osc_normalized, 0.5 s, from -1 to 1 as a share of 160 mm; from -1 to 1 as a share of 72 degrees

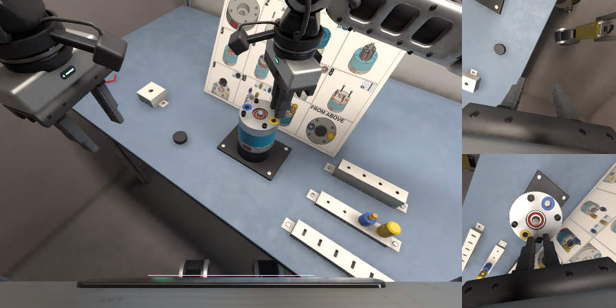R 412 -95 143, -1 0 -100, 97 22 -1, 15. L 313 199 195, 0 0 -100, -93 36 0, 50. Base. Head 0 57. Camera 110 0 441, 54 0 -84, 0 -100 0

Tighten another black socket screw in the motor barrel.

[0.004, 0.001, 0.000, 0.000, 0.000, 0.000, 0.89, 0.000, 0.000, 0.000, 0.000, 0.000, 0.000, 0.09, 0.000, 0.000, 0.000, 0.000, 0.000]
